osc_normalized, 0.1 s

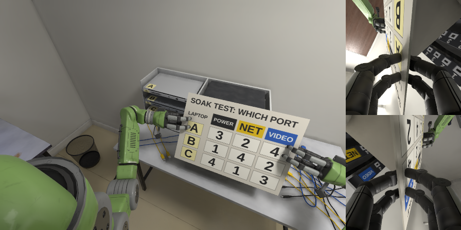R 563 -204 1071, 28 96 -4, -82 26 51, 0, tips 18 -4 145, 18 8 145, -18 8 146, -18 -4 145. L 557 171 1071, 30 -95 -4, 81 28 -51, 0, tips 18 3 145, 18 -9 145, -18 -9 145, -18 4 144. Base. Head 25 41. Camera 111 35 1520, 68 32 -66, 42 -91 0

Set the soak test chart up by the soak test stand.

[-0.001, -0.002, 0.139, 0.000, 0.000, 0.000, 1.00, 0.000, 0.000, 0.000, 0.000, 0.000, 0.000, 0.000, 0.000, 0.000, 0.000, 0.000, 0.000, 0.008, 0.002, 0.135, 0.000, 0.000, 0.000, 1.00, 0.000, 0.000, 0.000, 0.000, 0.000, 0.000, 0.000, 0.000, 0.000, 0.000, 0.000, 0.000, 0.000, 0.000, 0.000, 0.000, 0.000]
